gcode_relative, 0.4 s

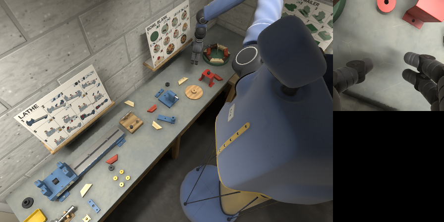R 241 -821 984, 1 0 -100, 21 98 0, 47, tips 0 -36 176, 15 34 178, -15 35 178. Base. Camera 370 380 2106, 4 -53 -84, -100 -8 0

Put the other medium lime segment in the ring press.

G91 G1 X23.3 Y31.1 Z-3.9 A-0.1 B0.0 C16.9 S49.3
M100 (index) 0.0 1.0 0.0
